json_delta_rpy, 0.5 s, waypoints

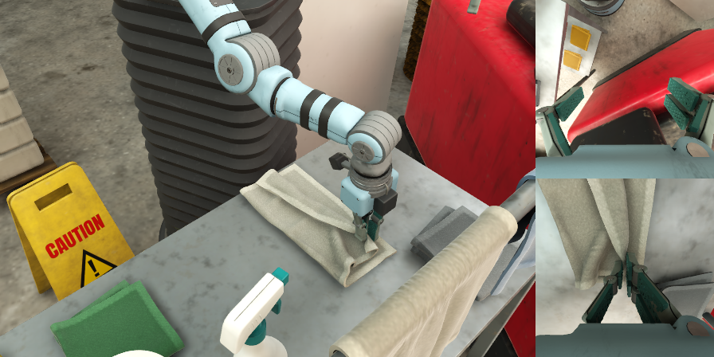R 492 -332 48, 4 10 -99, 48 87 10, 4. L 553 212 263, 0 0 -100, 0 100 0, 120. Camera 569 -896 714, -31 65 -70, 91 42 -1

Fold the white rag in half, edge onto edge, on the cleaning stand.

{"right": {"position": {"x": -3.2, "y": -10.0, "z": 20.8}, "rotation": {"roll": 0.1, "pitch": -0.2, "yaw": -0.1}, "grip": 0.00}, "left": {"position": {"x": -0.9, "y": -0.4, "z": 0.7}}}
